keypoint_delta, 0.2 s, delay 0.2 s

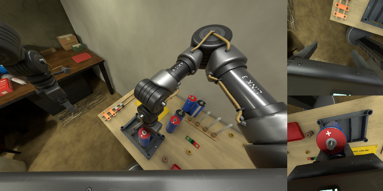R 23 504 185, 0 100 0, -77 0 64, 43. L -372 375 274, 0 100 -1, 76 0 -65, 110. Base. Camera 677, 0 76 65, 100 0 0

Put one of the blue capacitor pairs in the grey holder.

R498496498493501508509501495 L498500497500501501500501501 B500500461
